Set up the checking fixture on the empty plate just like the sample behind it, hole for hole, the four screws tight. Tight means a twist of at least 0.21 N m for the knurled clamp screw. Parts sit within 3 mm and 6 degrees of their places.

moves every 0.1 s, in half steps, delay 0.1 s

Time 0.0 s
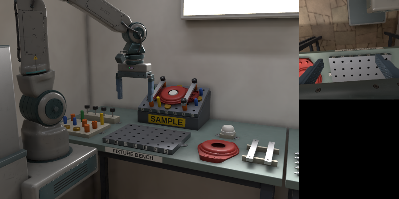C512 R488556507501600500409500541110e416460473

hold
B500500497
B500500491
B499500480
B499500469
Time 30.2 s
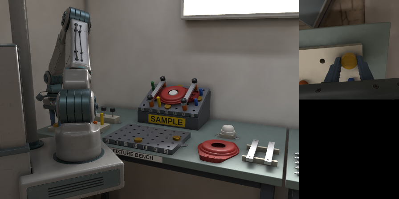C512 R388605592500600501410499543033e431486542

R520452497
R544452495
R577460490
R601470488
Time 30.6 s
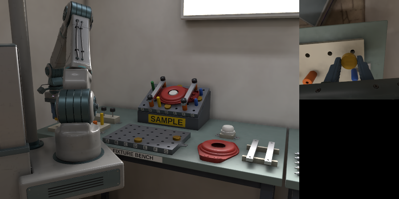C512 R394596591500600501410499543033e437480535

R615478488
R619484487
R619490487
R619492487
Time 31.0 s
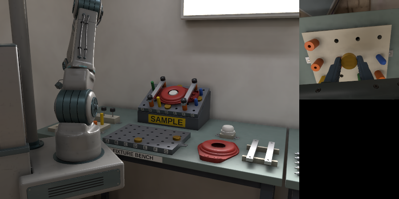C512 R418592589499600501410499543033e448475528

R619494487
R619496487
R619498487
R621500489e552498479
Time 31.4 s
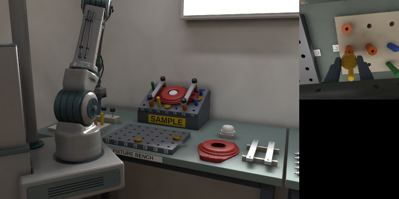C512 R442591586499600501410499543033e458472522

R621500489
R619502487
R618502488
R619504487
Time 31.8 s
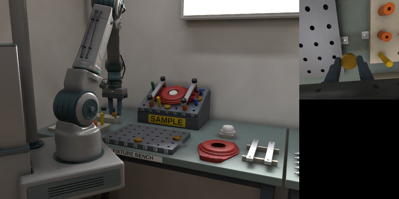C512 R467592583500600501410499543033e468473518

R621506489
R619510487
R615516488
R608522488
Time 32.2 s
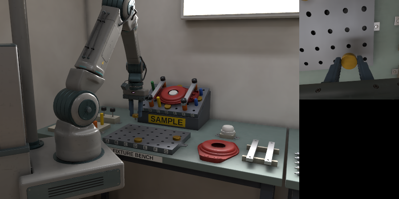C512 R491593581500600501410499543033e478476516

R589528489
R567532493
R539530496
R516524498
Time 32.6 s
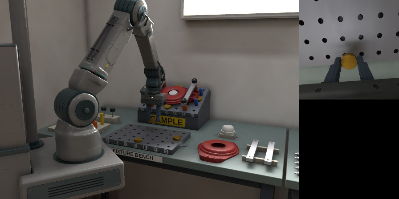C512 R508600579500600501410500543033e487481518

R503514500
hold
hold
hold
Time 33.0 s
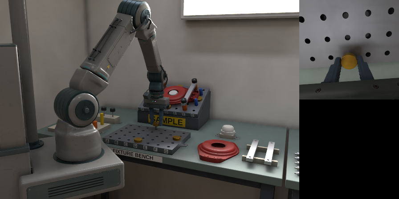C512 R509602579500600501410500543033e487482518

R500502500
R500504500
R500506500
R499506498
R499508498
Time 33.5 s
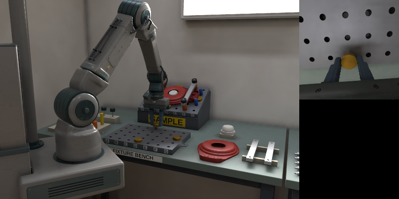C512 R509603579500600501410500543033e488482519

R500508500
hold
R500502500
hold
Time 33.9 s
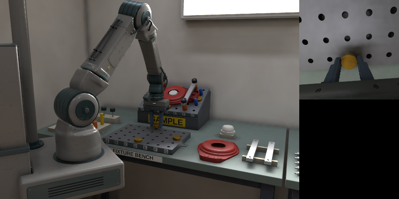C512 R509605579500600501410500543033e488483520

hold
R500504500
R500510500
R500512500
R500508500
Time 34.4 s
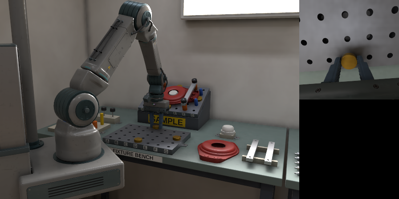C512 R509607579500600501410500543033e489484520

R500504500
R500504500500500500512
R500502500
hold
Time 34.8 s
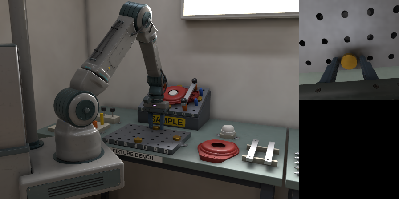C512 R509607579500600501410500543045e489484521

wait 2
R500494500
R500486500
R500476500
R497470500
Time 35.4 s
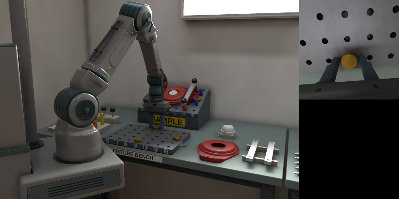C512 R509605579500600501410500543045e488483520

R490462503
R475454503
R447452509
R417458516500500500487
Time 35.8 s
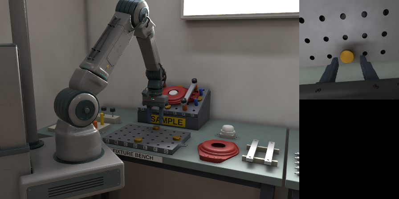C512 R504596580500600501410500544045e483478517

R398468520
R389476522
R387484521
R387490521
